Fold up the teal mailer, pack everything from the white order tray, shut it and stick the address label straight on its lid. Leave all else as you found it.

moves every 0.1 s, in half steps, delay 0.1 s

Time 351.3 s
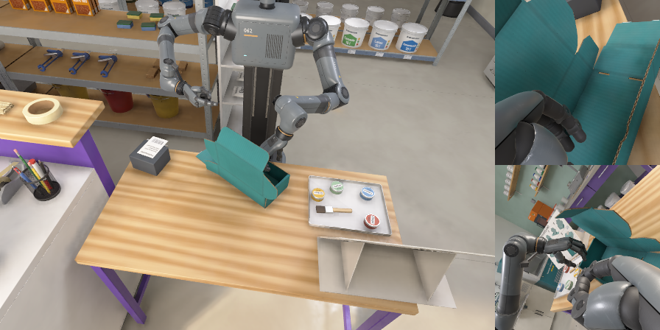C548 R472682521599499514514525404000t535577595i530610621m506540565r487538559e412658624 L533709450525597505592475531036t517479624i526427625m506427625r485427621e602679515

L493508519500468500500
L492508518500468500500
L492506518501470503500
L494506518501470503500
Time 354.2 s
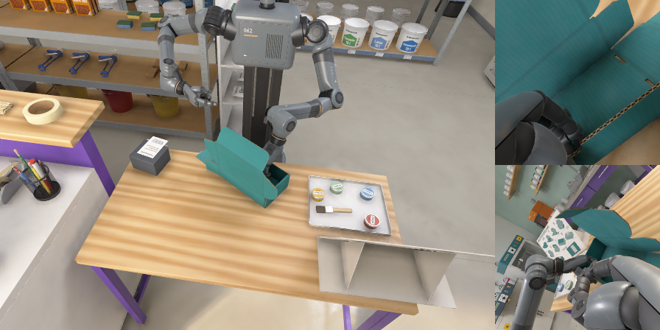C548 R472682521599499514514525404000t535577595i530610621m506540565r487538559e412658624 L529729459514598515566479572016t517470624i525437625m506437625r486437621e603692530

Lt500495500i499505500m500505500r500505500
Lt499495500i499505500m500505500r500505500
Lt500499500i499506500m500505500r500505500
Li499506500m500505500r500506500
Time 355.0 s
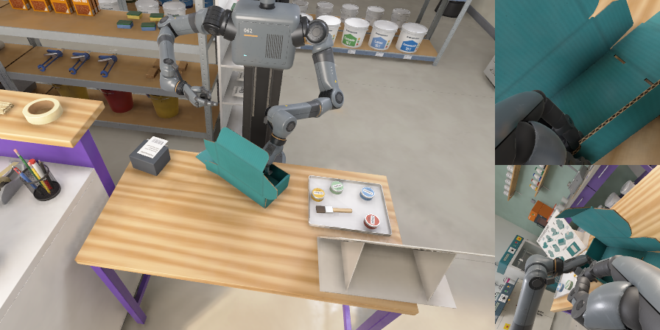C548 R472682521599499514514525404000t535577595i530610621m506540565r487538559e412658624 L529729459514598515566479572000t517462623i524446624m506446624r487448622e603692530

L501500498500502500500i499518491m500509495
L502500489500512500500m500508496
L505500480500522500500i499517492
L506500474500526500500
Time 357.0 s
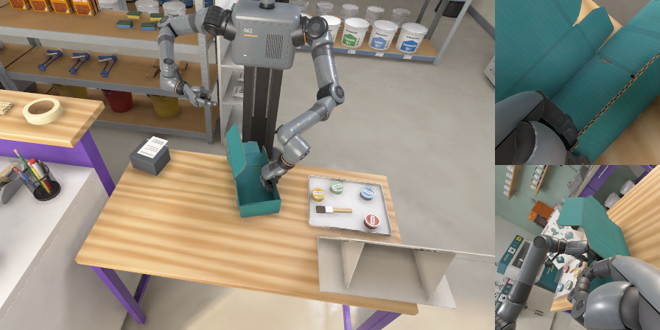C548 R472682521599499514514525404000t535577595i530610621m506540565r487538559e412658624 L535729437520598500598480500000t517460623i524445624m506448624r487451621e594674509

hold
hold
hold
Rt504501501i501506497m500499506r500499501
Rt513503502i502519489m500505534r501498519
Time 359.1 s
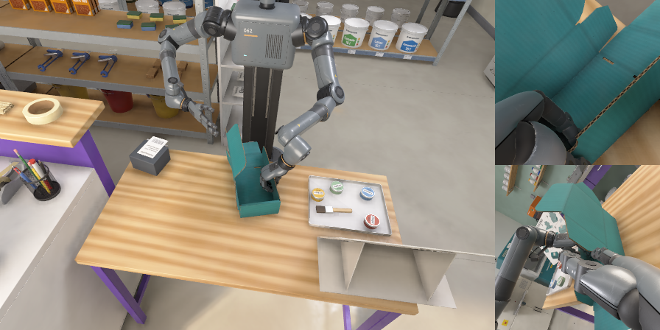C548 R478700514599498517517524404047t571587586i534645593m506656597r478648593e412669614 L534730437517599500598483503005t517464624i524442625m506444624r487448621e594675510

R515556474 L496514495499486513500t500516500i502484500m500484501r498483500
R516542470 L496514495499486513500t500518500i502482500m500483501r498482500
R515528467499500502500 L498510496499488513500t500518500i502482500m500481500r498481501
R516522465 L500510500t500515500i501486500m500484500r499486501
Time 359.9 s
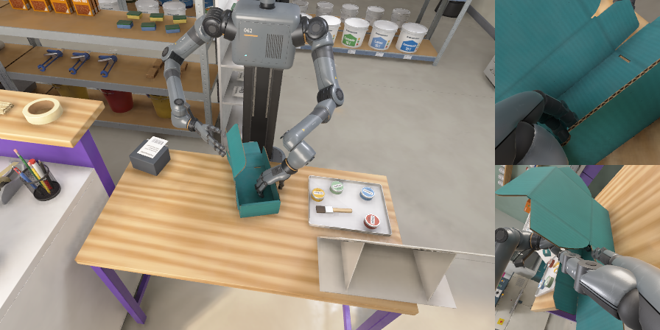C548 R485715500598499519518525405047t571587586i534645593m506656597r478648593e417682598 L533735435505600500599495515064t517494623i527413625m506414624r484413621e596679513

Lr500499500
Li500499500m500496501
Li500499500
R504500500500502500500 Lm500496501
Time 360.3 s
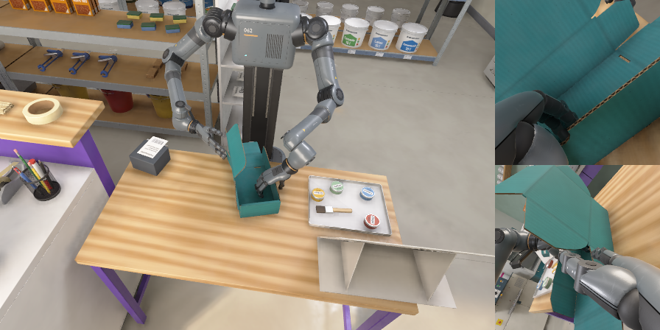C548 R485716499598499518518525405047t571587586i534645593m506656597r478648593e418684596 L533735435504600500599496515065t517495623i527413625m506413624r484412621e596680514

R522498506502506501500 Li500498500
R539494509505510503500
R549492508508516507500 Lm500495501
R552492503511520509500m500500501e470462496
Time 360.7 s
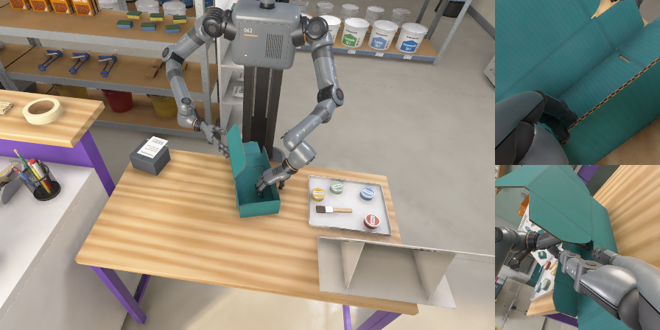C548 R491715500599501513512527405048t571587586i534645593m506657596r478648593e417683598 L533735435504600500599496515065t517495623i527413625m506413624r484412621e596680514

R550490497512520507500e459448471
R549490492510518506500e452438439 Lm500495501
R546492490506514501500m500498503e456432414
R545494487501512498500m500497504
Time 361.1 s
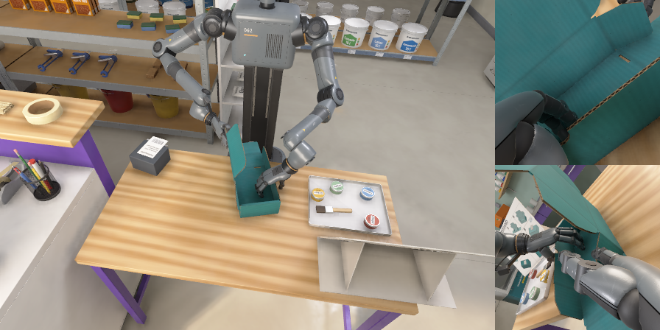C548 R503713499600505498497535406048t571587586i534645593m506658595r478648593e409672592 L533735435504600499599496515066t517495623i527412625m506413624r484412621e596680514

R540498479500514500500
R539502474500518500500 Lm500494501
R542502472500518500500
R542500464501516503500e523500425
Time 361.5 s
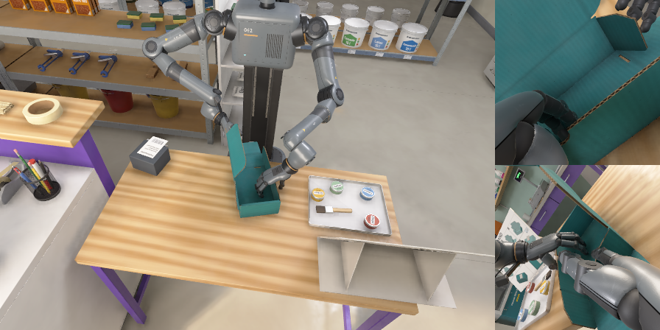C548 R511713494599504485485535407047t571587586i534645593m506656598r478648593e405660569 L533735435504600500599496515066t517495623i527412625m506413624r484412621e596680514

R534500458501516503500e525504434
R526502455500516500500e526512448
R522502455500518500500e527516458 Li500499501m500493502
R517500452500520500500
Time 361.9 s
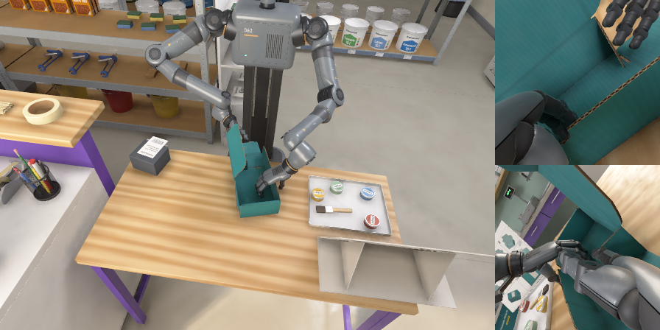C548 R518713485596505472473535410047t571587586i534645593m506655599r478648593e410662556 L533735435504600499599496515066t517495623i527412625m506413624r484412621e596680514

R511500451500522500500m500501499
R504502449500526500500 Li500501499
R500502461500522500500 Li500502499
Rm500501499
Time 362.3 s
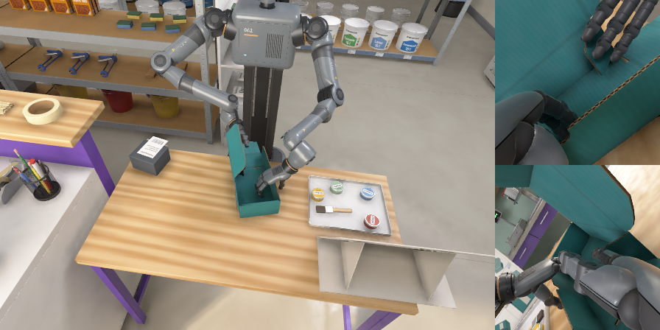C548 R520713474590505456457535417047t571587586i534645593m506656598r478648593e416666549 L533734435504600499599496515067t517495623i527411625m506412625r484412621e596680514

R499502495
Rm500501498
hold
Lm500495500
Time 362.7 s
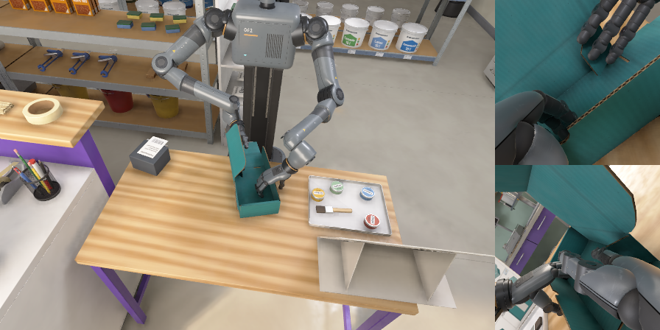C548 R520713473589505454455535418047t571587586i534645593m506655599r478648593e418667548 L533734435504600499599496515066t517495623i527413625m506412625r484412621e596680514

Rm500503495
Rm500504494
Rm500505493
R499502497m500505492 Lm500495501
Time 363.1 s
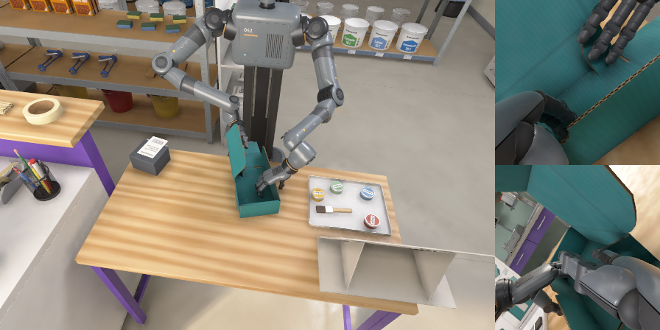C548 R520713473589505454455535418047t571587586i534645593m506654600r478648593e418667548 L533735435504600499599496515066t517495623i527413625m506411624r484412621e596680514

Rm500504492
R499500497m500503494
Rm500503494 Li500499500
Rm500503493
R498500503m500503493
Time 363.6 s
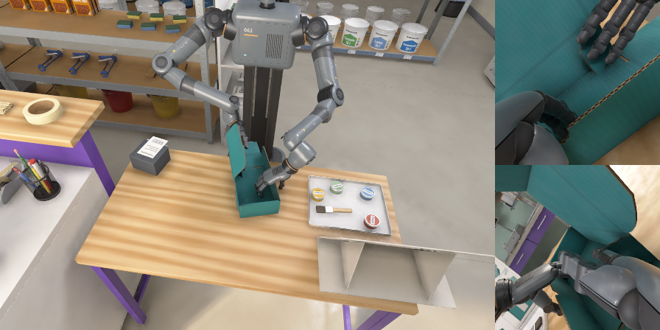C548 R520713473589505454455535418048t571587586i534645593m506657597r478648593e418667548 L533735435504600499599496515066t517495623i527412625m506411624r484412621e596680514

R491496534m500504492
R487494569499500502500m500504491
R495496583499494506500m500504491 Lm500496501
R508498581500488512500m500502496
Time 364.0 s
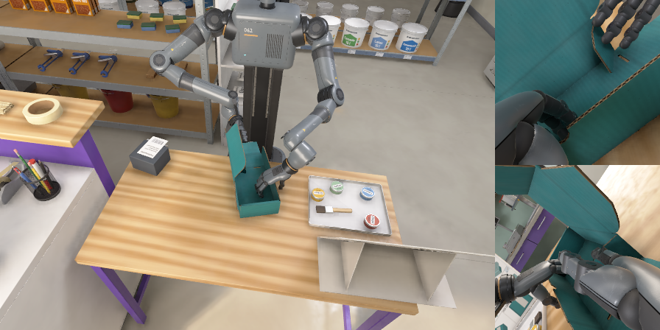C548 R519712483589506454455534417049t571587586i534645593m506659594r478648593e415667552 L533735435504600499599496515066t517495623i527412625m506411624r484412621e596680514

R517500577499484513500m500498502 Lm500496502
R521504578500480516500m500497504
R525506575499478518500e493484500
R529510568499478518500e499488490
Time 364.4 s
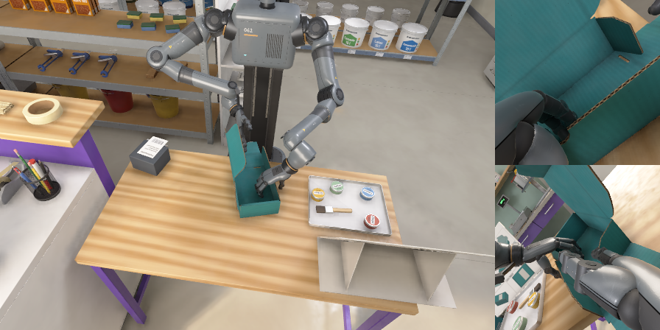C548 R523713501593517466462529412047t571587586i534645593m506655600r478648593e411664557 L533734435504600499599496515066t517495623i527412625m506412625r484412621e596680514

R538514550499478521500
R550516534499476521500
R555516528499474521500
R556514524499476521500
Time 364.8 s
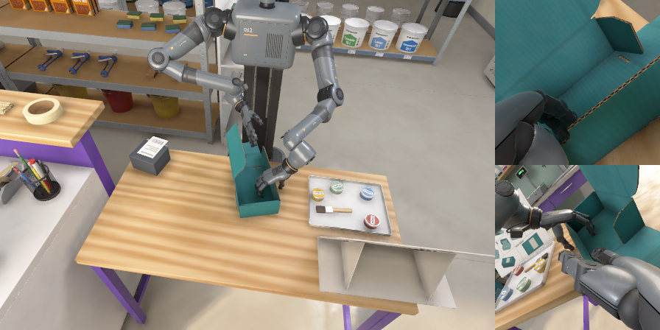C548 R532716513594530482474523406046t571587586i534645593m506654601r478648593e413663552 L533734435504600499599496515066t517495623i527412625m506412625r484412621e596679514

R559514510500482516500 Lm500495500
R563514491500488512500e557510436
R548514461e567470410
R527510439e579418391
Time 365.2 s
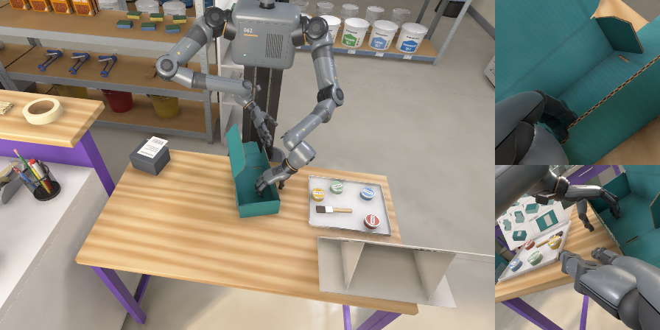C548 R546720514591540493483520403046t571587586i534645593m506654601r478648593e423665539 L533735435504600499599496515066t517495623i527412625m506412624r484412621e596680514

R510504452e556428424
Re522470474 Li500501500
R497500498
hold
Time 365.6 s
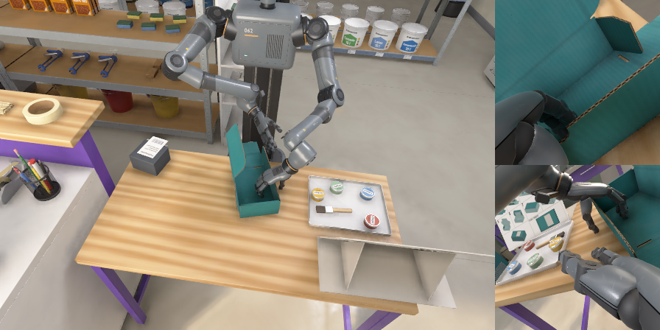C548 R548720506591540493484520403046t571587586i534645593m506654601r478648593e434653524 L533735435504600499599496515067t517495623i527412624m506411624r484412621e596680514

hold
Lm500496501
hold
R501500498
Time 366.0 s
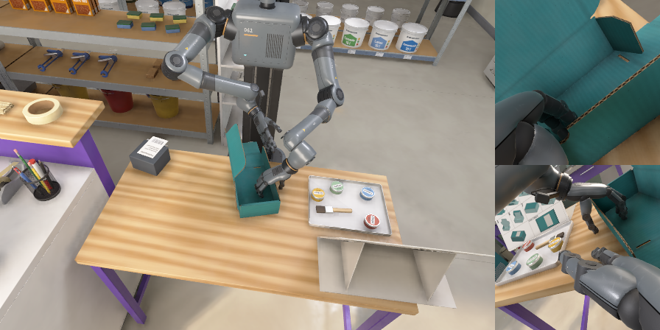C548 R548721506591541493483520403046t571587586i534645593m506654601r478648593e434653524 L533735435504600499599496515066t517495623i527412624m506411624r484412621e596680514

Li500499500
hold
Lm500496502
Li500499501
R492500498
R480502495 Li500501500m500496501
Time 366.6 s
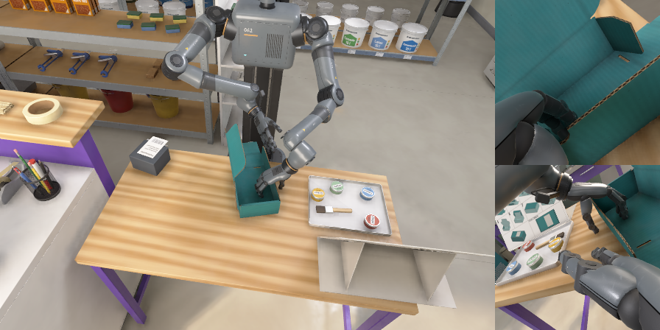C548 R548720506591541493483520403046t571587586i534645593m506654601r478648593e435653524 L533734435504600499599496515066t517495623i527411625m506412625r484412621e596680514

R469500493e479482508
R461498495
R459498494
R463500492
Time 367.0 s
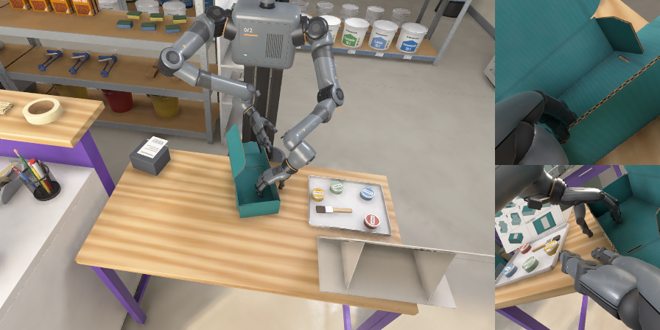C548 R542720506591541493483520403046t571587586i534645593m506654601r478648593e430650526 L533734435504600499599496515066t517495623i527412625m506412625r484412621e596679514

R466498487
R466498480
R468498472
R471498467r500501498 Lm500498501
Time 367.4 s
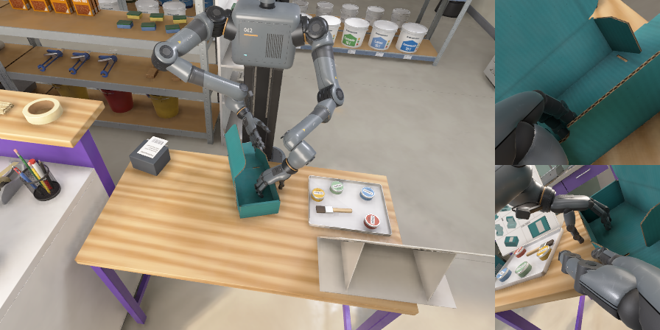C548 R534720503591541493484520403046t571587586i534645593m506654601r478647594e424646530 L533734435504600499599496515067t517495623i527412625m506411625r484412621e596679514

R478498462m500504495
R485500459m500506492r500500499
R492500458
R498502460m500504493 Lm500499501
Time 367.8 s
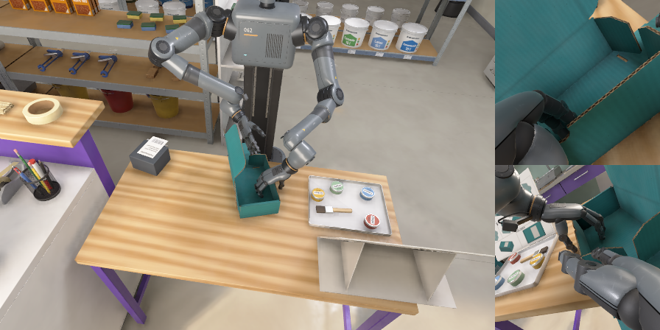C548 R529719496591540493484520403047t571587586i534645593m506654600r478646596e422643531 L533734435504600499599496515066t517495623i527412625m506411625r484412621e596679514

R506502462
R512500463m500502496
R518500466i500501499m500501498 Lm500499500
R524502470m500501499
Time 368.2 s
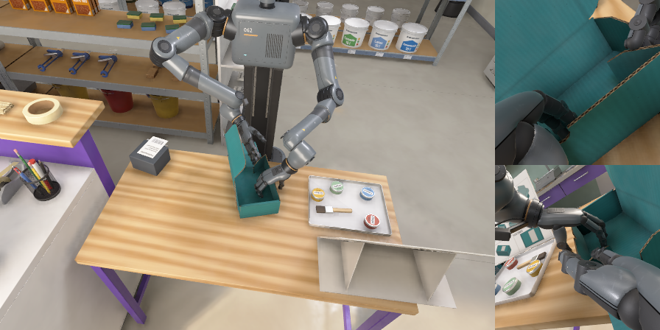C548 R530719487591540493483520403047t571587586i534645593m506656597r478645596e424642528 L533734435504600499599496515066t517495623i527412625m506411625r484412621e596679514

R522502478m500501499
R512502488
hold
Ri500499501 Lm500500501
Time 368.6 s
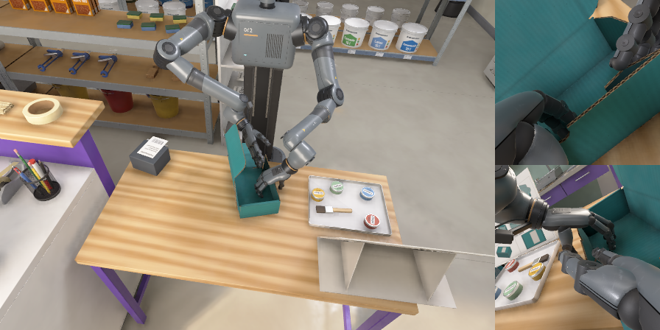C548 R534719483591541492483520403048t571587586i534647591m506657597r478645596e428642525 L533735435504600499599496515067t517495623i527412625m506411624r484412621e596679514

hold
Ri500499502
Lm500500501
R498498515
R494494541 Li500499500
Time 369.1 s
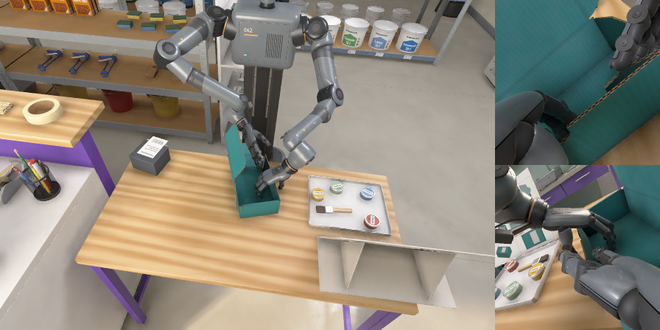C548 R534719483591541492483519403048t571587586i534647592m506657597r478645596e428642525 L533735435504600499599496515066t517495623i527412625m506411624r484412621e596679514

R493490559 Lm500501501
R493486563i500499501m500499501e483492513
R494486561e480492514
R492488560i500501499e480500518
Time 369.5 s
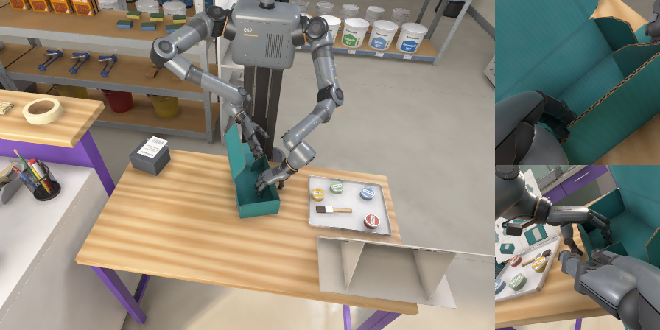C548 R532717494591541492483520403048t571587586i534645593m506657597r478645596e425641528 L532735435504600499599496515066t517495623i527412625m506412624r484412621e596680514

R495492548
R498496522
hold
hold
